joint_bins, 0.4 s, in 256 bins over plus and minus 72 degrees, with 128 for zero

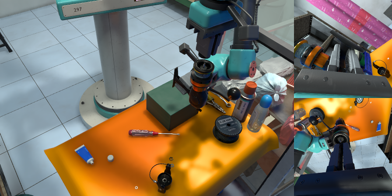R joints -25 68 49 -19 75 -160, 774 48 421, -2 -2 -100, 21 -98 2, 6. L joints 8 74 74 101 76 -47, 727 35 275, 41 -89 21, -21 -32 -92, 16. Camera 1167 -238 731, -66 25 -71, 35 94 0

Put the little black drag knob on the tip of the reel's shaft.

128 129 129 128 126 129 1 128 128 128 128 128 128 0
